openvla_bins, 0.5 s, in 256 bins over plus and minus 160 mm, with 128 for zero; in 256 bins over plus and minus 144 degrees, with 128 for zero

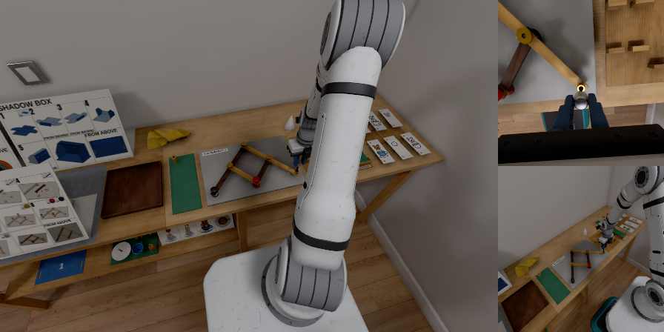R 198 -15 878, 0 60 80, 97 -20 15, 21. Base. Head -14 53. Camera 803, 0 -60 -80

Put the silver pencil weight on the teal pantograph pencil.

128 130 130 128 128 128 36 128 128 128 128 128
